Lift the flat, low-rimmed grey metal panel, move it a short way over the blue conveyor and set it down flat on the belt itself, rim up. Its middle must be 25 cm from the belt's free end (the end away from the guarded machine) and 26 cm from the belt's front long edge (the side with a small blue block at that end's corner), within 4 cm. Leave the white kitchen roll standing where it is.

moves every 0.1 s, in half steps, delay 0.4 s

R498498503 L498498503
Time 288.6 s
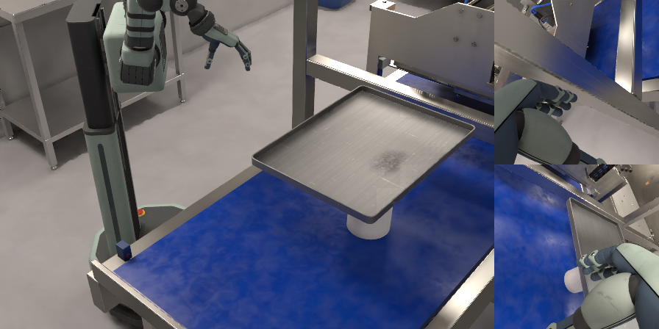C535 R479677610500600500600500503081t513490603i518589604m503589605r489590602e425636660 L509677727500600500400500497081t513510603i518411604m503411605r489410602e436640770

hold
R498500503e506494502 L496494502e501494498
Re509488504 L496486502e501488498
Re513482506 L498480503e503482500
Re514478508 L498476503e503478500
Re517474507 L498470503e501472498
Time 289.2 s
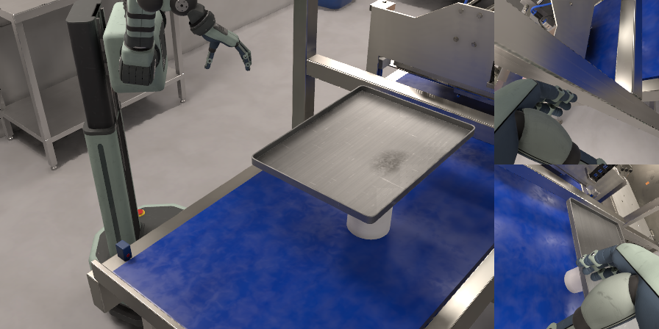C535 R480677610500600500600500503081t513490603i518589604m503589605r489590602e425636660 L509677727500600500400500497081t513510603i518411604m503411605r489410602e436640770

R496500502e520470507 L496466502e501468498
Re521468508 L497462500e501464498
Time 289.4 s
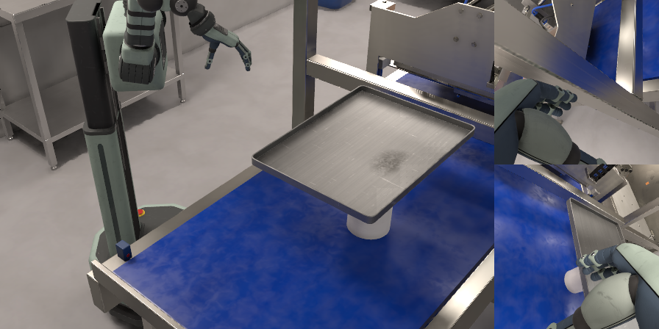C535 R480678610500600500600500503081t513490603i518589604m503589605r489590602e425635660 L509675727500600500400500497081t513510603i518411604m503411605r489410602e435639770

Re523464506 L497460500e503460500
Re524464504 L498458503e503458500
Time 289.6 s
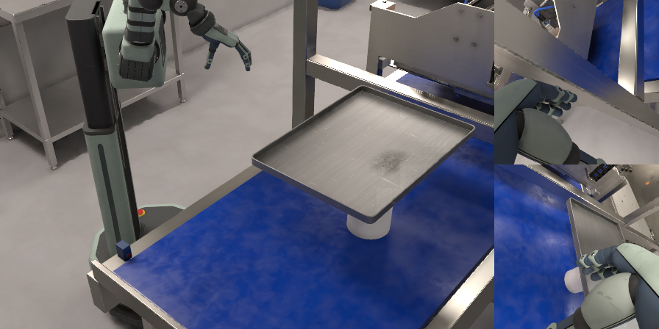C535 R480677610500600500600500503081t513490603i518589604m503589605r489590602e427633661 L509672727500600500400500497081t513510603i518411604m503411605r489410602e436637770

Re522464503 L498458503e501458498
Re523466502 L498456503e501458498
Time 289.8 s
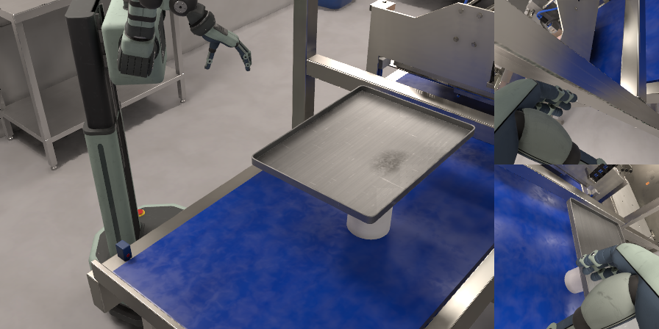C535 R479678610500600500600500503081t513490603i518589604m503589605r489590602e428630662 L509668727500600500400500497081t513510603i518411604m503411605r489410602e435633770

Re522466500 L496456502e501458498
Re521466498 L496458502e503460500
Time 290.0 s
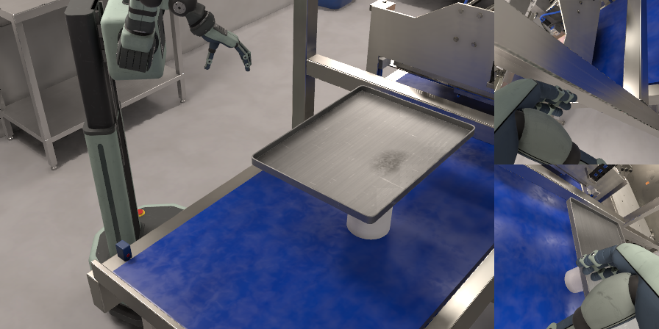C535 R479678610500600500600500503081t513490603i518589604m503589605r489590602e431626663 L509664727500600500400500497081t513510603i518411604m503411605r489410602e435629770

Re521468498 L498460503e503460500
R499498502e519470497 L498462503e503464500
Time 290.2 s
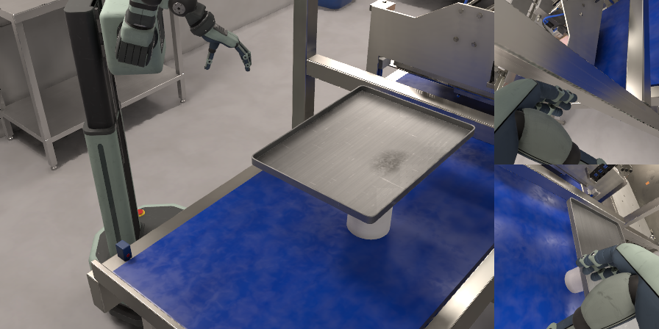C535 R479678610500600500600500503081t513490603i518589604m503589605r489590602e433622664 L509660727500600500400500497081t513510603i518411604m503411605r489410602e435624770

Re515474496 L498466503e501468498
R498496503e513478495 L496472502e501474498
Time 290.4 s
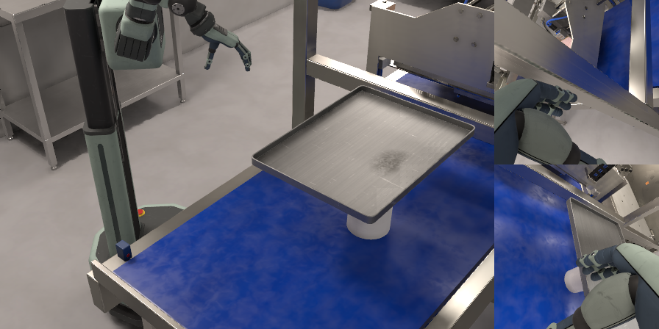C535 R479678610500600500600500503081t513490603i518589604m503589605r489590602e435618664 L509655727500600500400500497081t513510603i518411604m503411605r489410602e435620770

Re512484496 L496476502e501478498
L498482503e501484498
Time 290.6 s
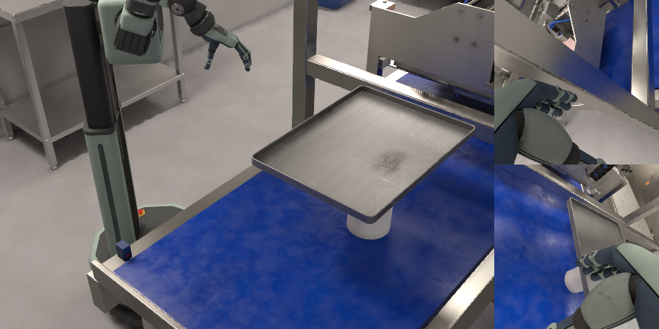C535 R479678610500600500600500503081t513490603i518589604m503589605r489590602e437615664 L509652727500600500400500497081t513510603i518411604m503411605r489410602e435615770

L498488503e501492498
hold
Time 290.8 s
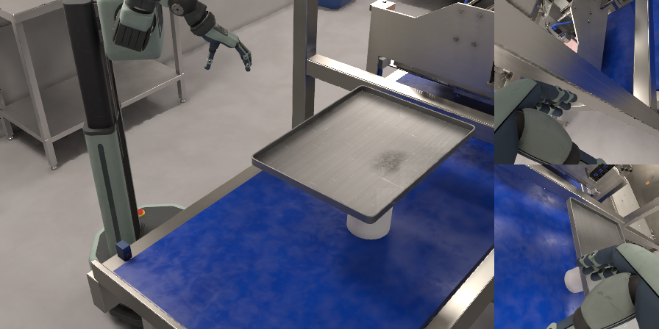C535 R480678610500600500600500503081t513490603i518589604m503589605r489590602e439612663 L509647727500600500400500497081t513510603i518411604m503411605r489410602e436612770

hold
hold
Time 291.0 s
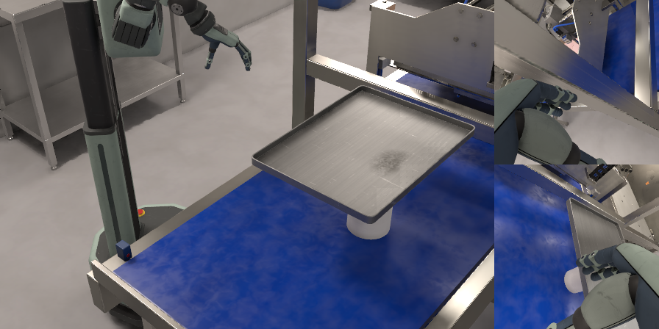C535 R480677610500600500600500503081t513490603i518589604m503589605r489590602e440610663 L509645727500600500400500497081t513510603i518411604m503411605r489410602e435609770

R502500501500502497500t500503501i500497501m500497500r500497500
R506504502496506495500t500506501i500493501m500493500r500493500
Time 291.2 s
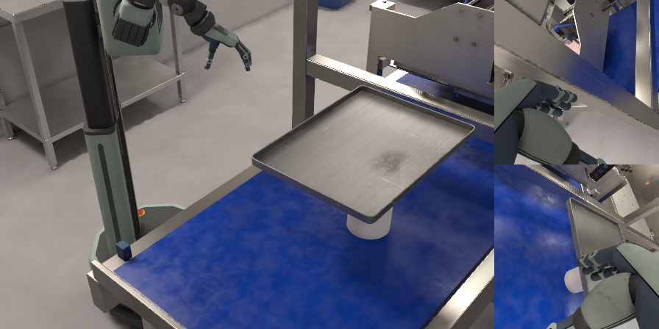C535 R480677610500600500600500503081t513490603i518589604m503589605r489590602e440609663 L509644727500600500400500497081t513510603i518411604m503411605r489410602e435608770

R516508501496510492500t500510501i500490501m500490500r500490500
R528512502495514487500t500511500i500490500m500489500r500490500
R540518501494520481500t500511500i500490500m500489500r500490500
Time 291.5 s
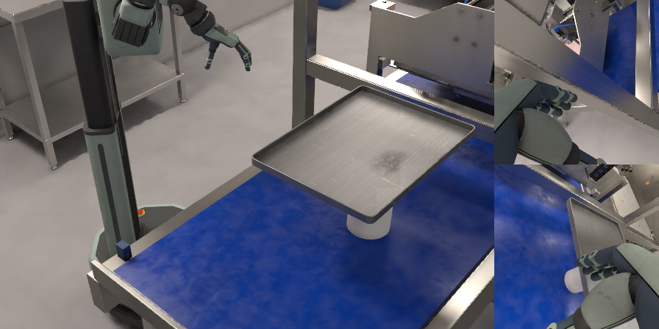C535 R480678610500600500600500503081t513490603i518589604m503589605r489590602e440609663 L509644727500600500400500497081t513510603i518411604m503411605r489410602e435608770

R547524499490524479500t500502500i500499500m500499500r500494500
R553524501490526476500t500514500i500492500m500495500r500495500
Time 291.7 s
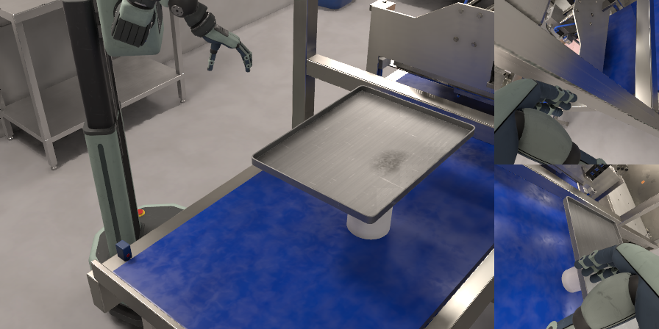C535 R481678610502600499600498500077t513494604i518583606m503585605r490585602e441609664 L509644727500600500400500497081t513510603i518411604m503411605r489410602e435608770

R558524501490526476500t500503500i500498500m500497500r500499500
R558522501490526476500t500502500i500497500m500495500r500498500
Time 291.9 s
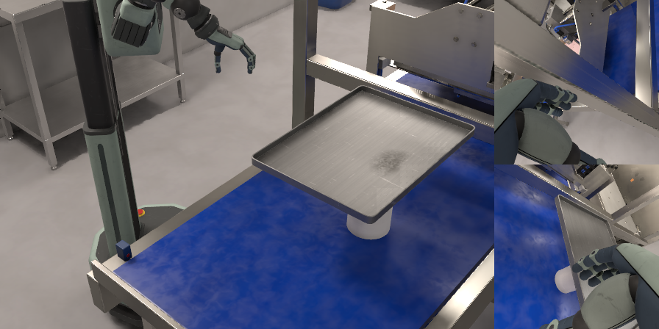C535 R485680610508600497600492495063t513501605i518577605m503578605r490578602e443609665 L509644727500600500400500497081t513510603i518411604m503411605r489410602e435608770

R553522501490528476500t500508499i500495500m500496500
R550524501490528476500t500499500i500499500m500499500
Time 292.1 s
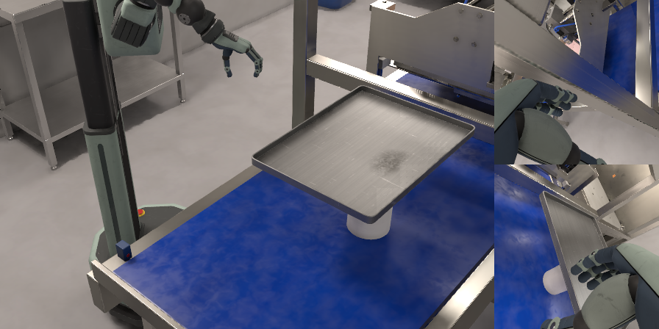C535 R491683609515599493598484486058t513504605i518575606m503575605r490574602e446611668 L509644727500600500400500497081t513510603i518411604m503411605r489410602e435608770

R550524501490528476500i500501500r500499500e557552554
R552522499488528475500
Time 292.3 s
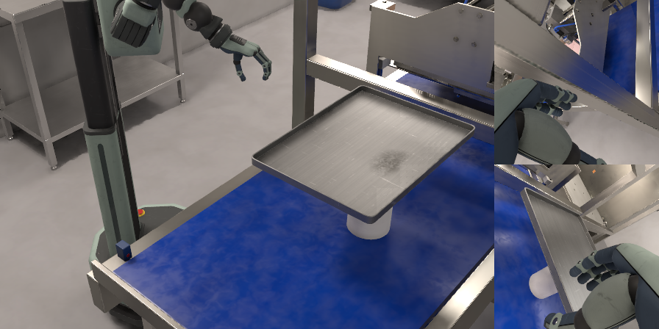C535 R498686609523597488594475477049t513510605i518571606m503572605r490573602e449613671 L509644727500600500400500497081t513510603i518411604m503411605r489410602e435608770

R554522496488526475500e549564563
R554522499490526476500e533554555
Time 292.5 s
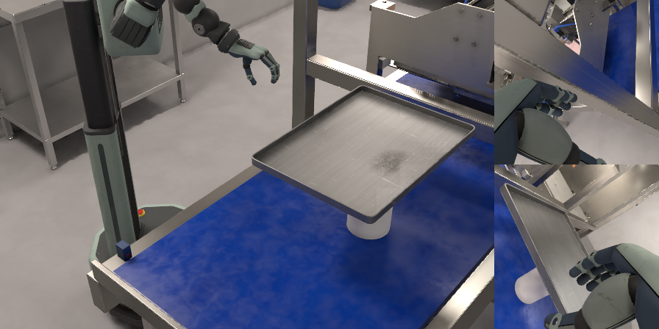C535 R502687609528595483590468471047t513510605i518570606m503570605r490572602e454616675 L509644727500600500400500497081t513510603i518411604m503411605r489410602e435608770

R553520501492526477500e524546546
R543516501490522479500e520540531
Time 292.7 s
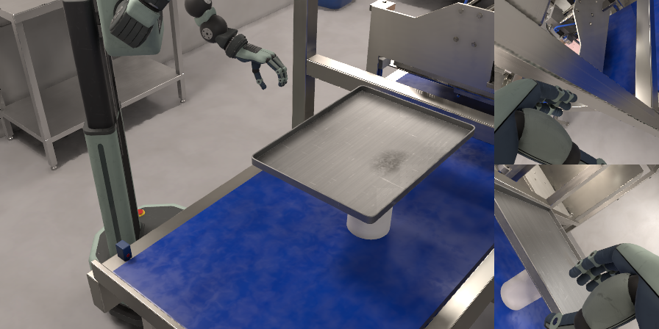C535 R509691608535590475582457461048t513510605i518570606m503570605r490571602e459621680 L509644727500600500400500497081t513510603i518411604m503411605r489410602e435608770

R534512500493518483500e517532517
R523508499494514488500e514522505
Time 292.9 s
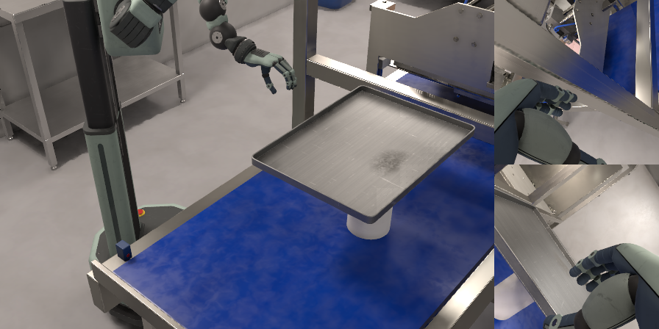C535 R516693608540586469574449456049t513509605i518571606m503571605r490571602e464627687 L509644727500600500400500497081t513510603i518411604m503411605r489410602e435608770

R513504499496508492500e508512499
R503500500498504496500e505506496
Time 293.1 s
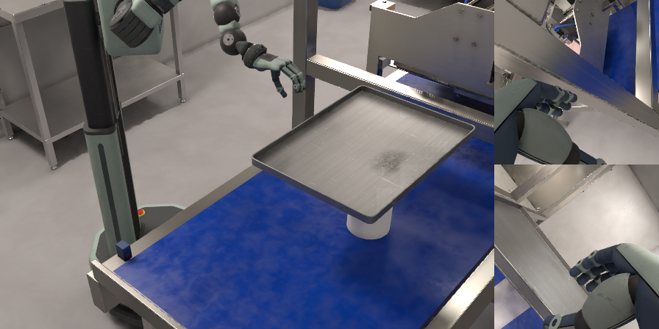C535 R522696608544582463565442451049t513509605i518571606m503571605r490571602e467632692 L509644727500600500400500497081t513510603i518411604m503411605r489410602e435608770

hold
hold
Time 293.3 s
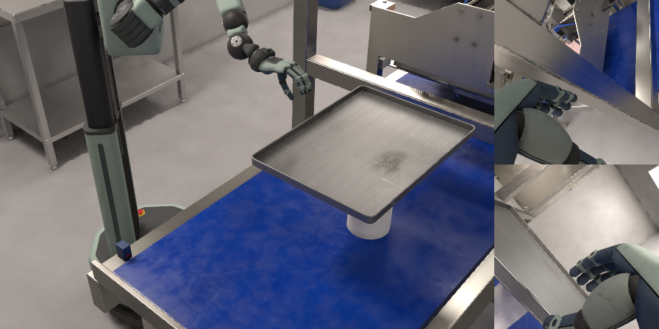C535 R525697607546578458559438449049t513509605i518571606m503571605r490571602e468635694 L509644727500600500400500497081t513510603i518411604m503411605r489410602e435608770

hold
hold
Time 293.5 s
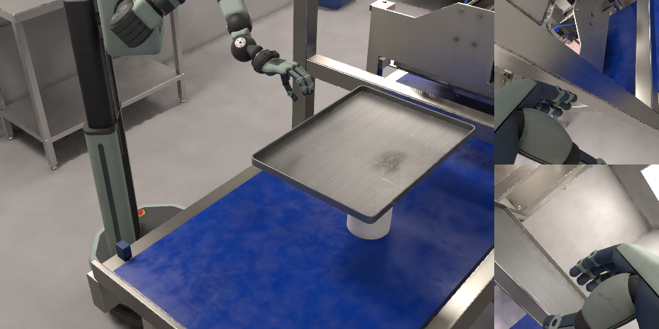C535 R526698607547577457557436448049t513509605i518571606m503571605r490571602e469636694 L509644727500600500400500497081t513510603i518411604m503411605r489410602e435608770

R499498502
R499502502498500499500
R498506499498500496500e507506490
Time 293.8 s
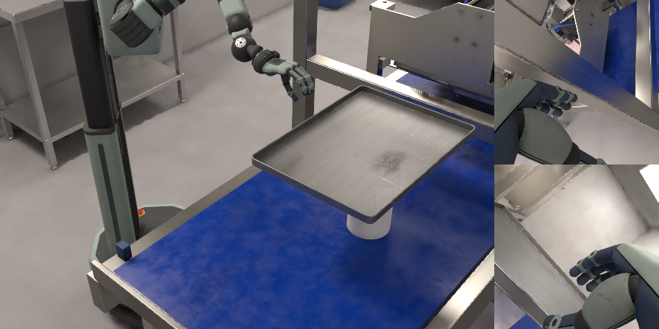C535 R526698607547577456556436448049t513509605i518571606m503571605r490571602e469636693 L509644727500600500400500497081t513510603i518411604m503411605r489410602e435608770

R501514496493500493500e514514480
R504524491489500488500e525530471
R508534486484500484500e537550460
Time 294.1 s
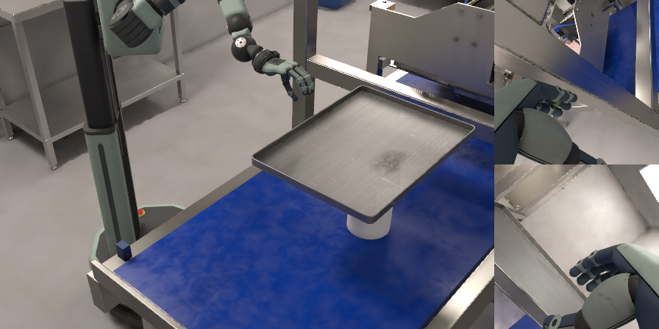C535 R526698607547577456556436448049t513509605i518571606m503571605r490571602e469636693 L509644727500600500400500497081t513510603i518411604m503411605r489410602e435608770

R510538478480500479500e548578453
R513540478479500478500
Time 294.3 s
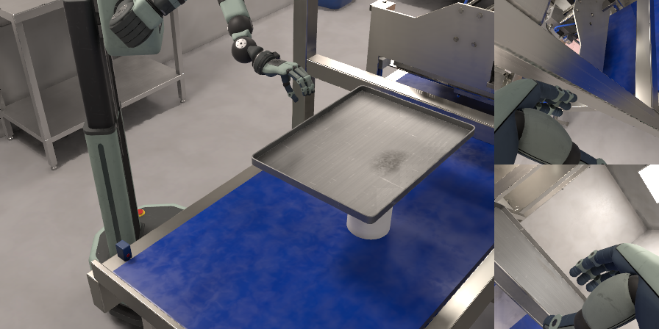C535 R527698607547576456556435448049t513509605i518571606m503571605r490571602e470637693 L509644727500600500400500497081t513510603i518411604m503411605r489410602e435608770

R517536480477500477500
R517528483476500476500
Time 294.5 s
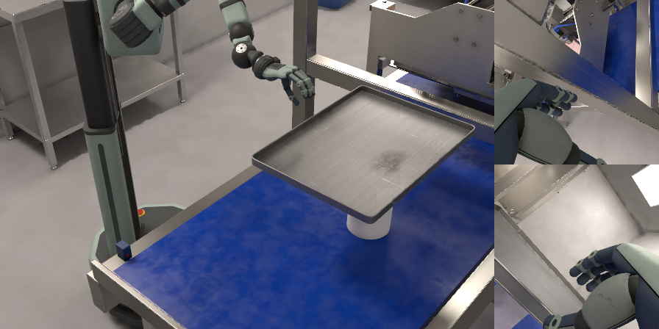C535 R527700606550573453554432450049t513509605i518571606m503571605r490571602e472640690 L509644727500600500400500497081t513510603i518411604m503411605r489410602e435608770

R516522484474500474500e519624477
R517516483475500473500e509626484
